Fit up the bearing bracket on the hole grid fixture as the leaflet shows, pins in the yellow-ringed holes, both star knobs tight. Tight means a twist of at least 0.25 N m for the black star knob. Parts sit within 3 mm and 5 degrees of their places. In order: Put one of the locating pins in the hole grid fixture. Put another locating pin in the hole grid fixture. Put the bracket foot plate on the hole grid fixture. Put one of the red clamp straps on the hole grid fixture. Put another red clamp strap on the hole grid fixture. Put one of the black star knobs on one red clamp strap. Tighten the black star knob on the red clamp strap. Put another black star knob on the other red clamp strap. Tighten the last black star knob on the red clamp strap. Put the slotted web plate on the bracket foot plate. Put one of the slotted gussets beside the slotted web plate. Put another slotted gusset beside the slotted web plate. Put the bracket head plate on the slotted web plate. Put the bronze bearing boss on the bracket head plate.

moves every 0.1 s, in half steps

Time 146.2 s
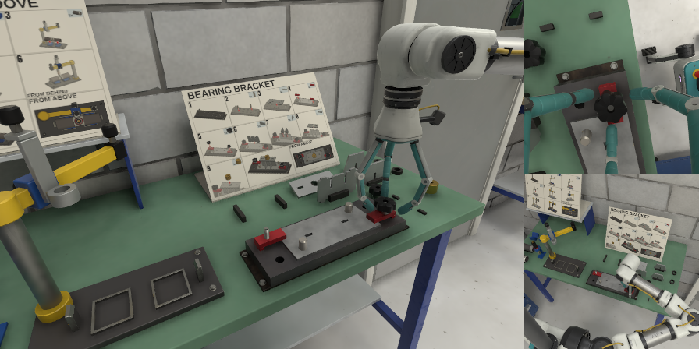C527 R560587373500600500470500405052t500468699i528516699m472516699e650523365

R499498498500350500500
R499498498500376500500
R500498500501410502500
R500498500501448502500
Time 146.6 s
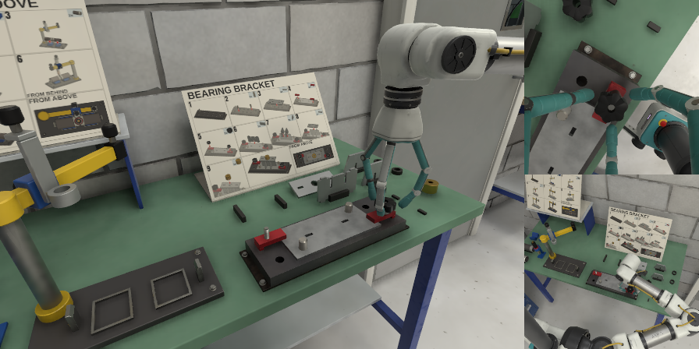C527 R560587373500600500542500409052t500468699i528516699m472516699e650523365

hold
R499498498500490500500
hold
hold
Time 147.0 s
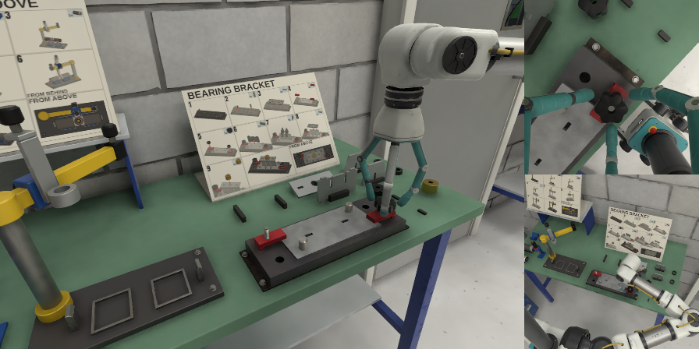C527 R560587373499600500557500418052t500468699i528516699m472516699e651523365

hold
Rt500502500i498499500m501499500
Rt500508500i493496500m506496500
Rt500512500i490494500m510494500
Rt500505500i496498500m505497500
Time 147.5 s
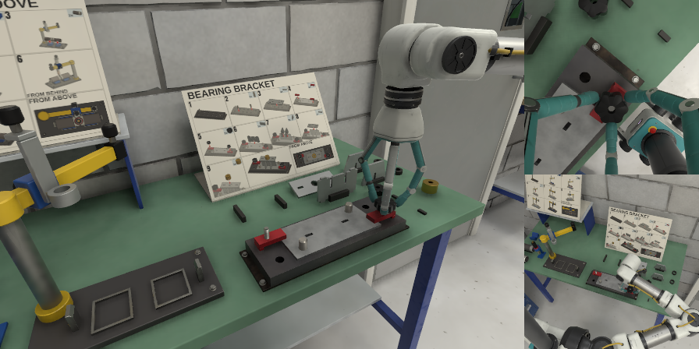C527 R560587373499600500557500418038t500475700i522512700m478513700e651523365

Rt500507497i491495497m509495497
Rt500519493i475486490m524486490
Rt500531488i462478482m537478482
Rt500531488i462478482m538478482
R500496496500504500500i462479482
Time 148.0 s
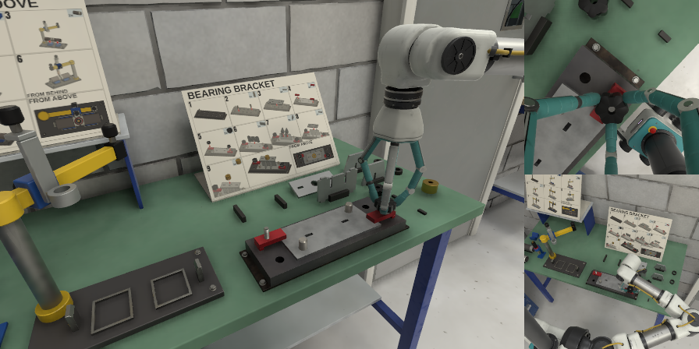C527 R560587373500600500557500418033t500478698i520510699m479512699e651523365

R500496496500536500500i462480482
R500496496500578500500t500529489m539478482e503496498
R500496496500614500500i461481482m538478482
R498496494500634500500
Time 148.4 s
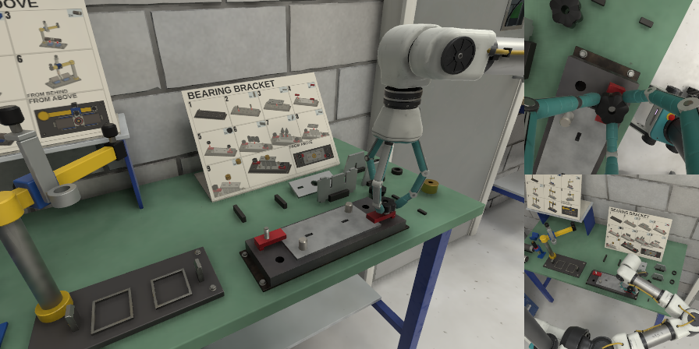C527 R560587373500600500522500403033t500478698i521510699m480512698e651523365

R500496496500644500500
R500496496500646500500
R498496497502646499500e506498498
R498496497502646499500t500529490i460482482m537477482
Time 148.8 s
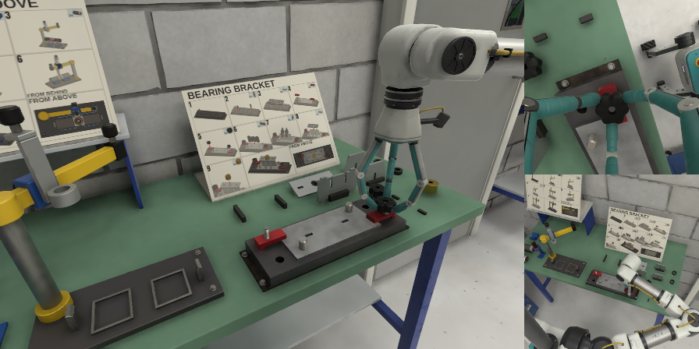C527 R560587373500600500449500414033t500478698i521510699m480512698e651523365

R498496497502646499500
R498496497500646500500
R498496497501646502500
R498496497501646502500e503498498
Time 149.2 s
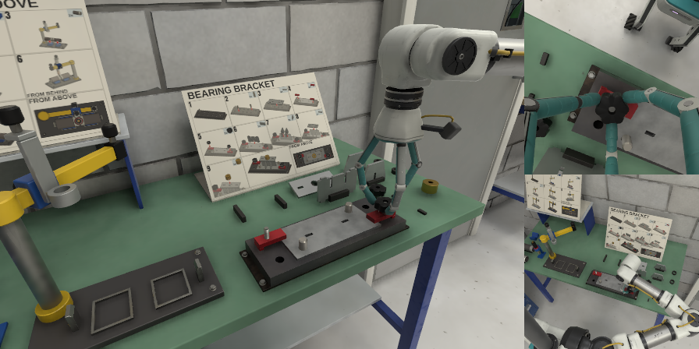C527 R560587373500600500404500472033t500478698i521510699m479512698e651523365

R498496497500646500500t500528490i459483482m538476482
R496496498500646500500
R496496498500646500500
R499496498500644500500
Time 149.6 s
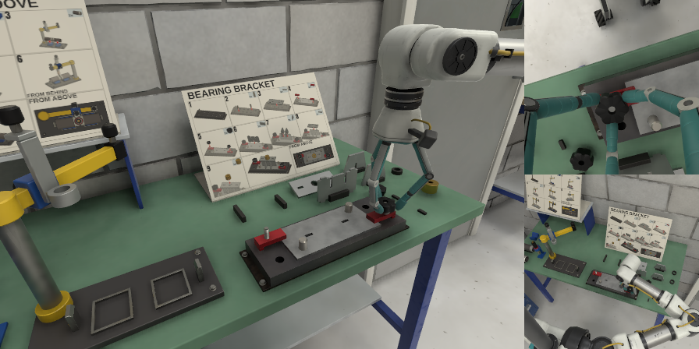C527 R560587373500600500411500546033t500478698i521509699m480513698e650523365

R499496498500628500500i458485481m537475481e503498498
R499496498500606500500i456488481m535473481
R498496497500576500500i455489481m531469482
R498498497500500500500i453492481m529466482
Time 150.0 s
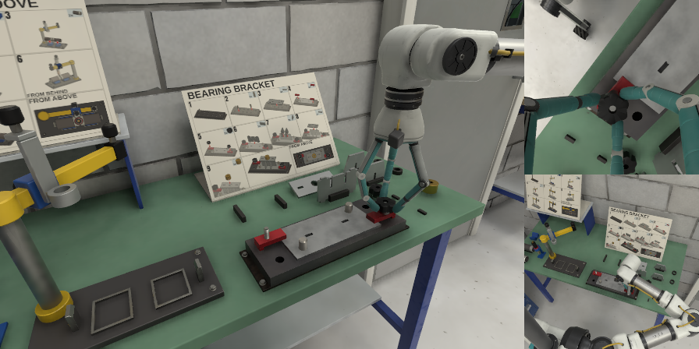C527 R560588373500600500447500585033t500478698i523505698m485518698e651523365

Ri453494481m527464482
Ri452495481m527463482
hold
hold
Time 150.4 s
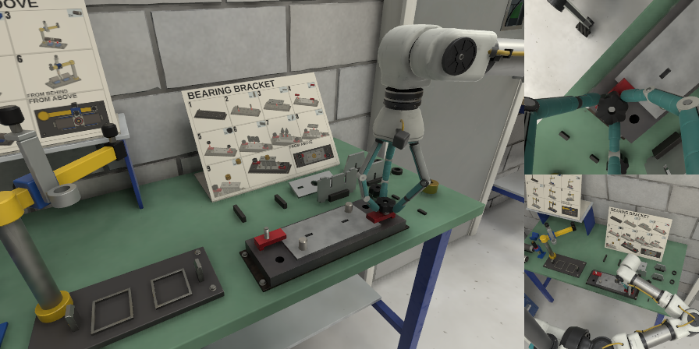C527 R560588373500600500436500577033t500478698i521508698m482515698e650523365

R502498499500502500500i454494481m530464481
R502498499500510500500
R502498499500520500500
R501498497502528499500i454495481m529463481
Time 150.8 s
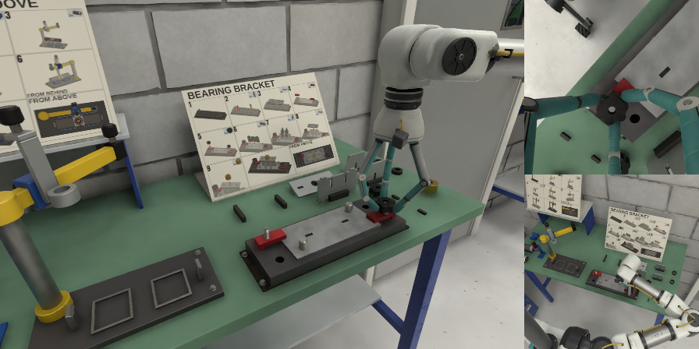C527 R560588373500600500439500579033t500478698i521508698m482515698e651523365

R501498497502532499500
Rt501527490i453497481m529461480
R501498497500516500500
Rt501527491m528460480
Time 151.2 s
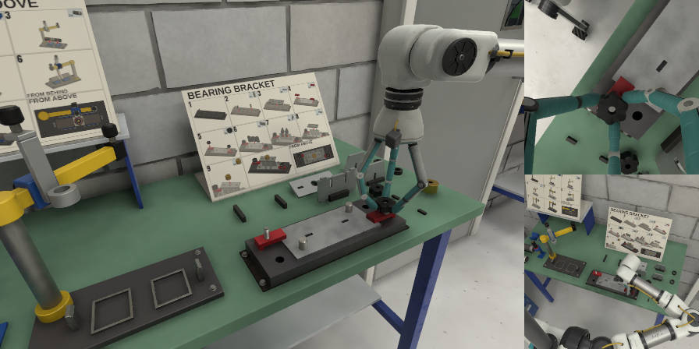C527 R560588373500600500447500585032t500478697i520510698m482515698e650524365

hold
Rt501528491m527460480
hold
Rt501521494i466490487m526472486
Rt500507498i488499497m508490497
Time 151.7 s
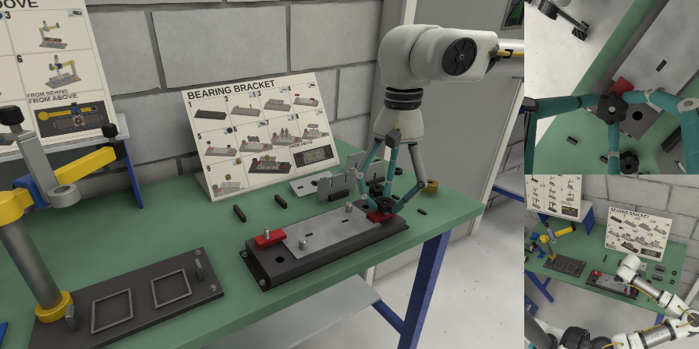C527 R560588373500600500448500585033t500478698i520510698m482514698e651524365

R501496497t500499500i500501500m500501500
Rt500499500i500502500m498500500
Rt500498500i500502500m498500500
Rt500498500i500502500m498500500
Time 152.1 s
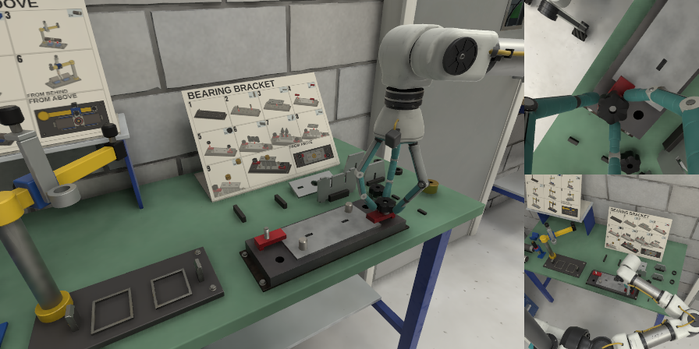C527 R560587373500600500449500586038t500476698i524511699m480516699e651524365

Rt500494500i504504500m494502500
R499498498t500493501i507506500m492502501
Rt500493501i506504500m493501501
Rt500496501i502502500
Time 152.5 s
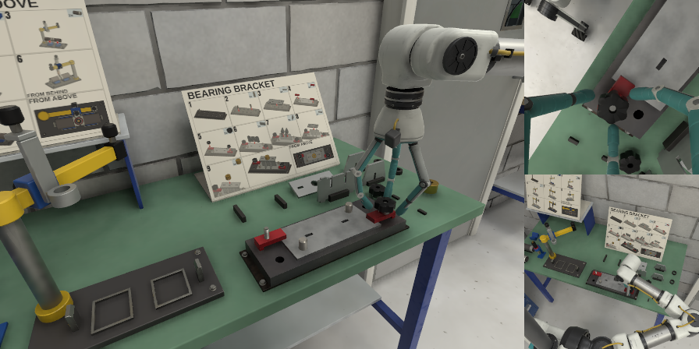C527 R560587373500600500449500586053t500468699i530517699m472518699e651524365

Rm498499500
hold
R498494497
R498474497t500499500
R500454504500496500500
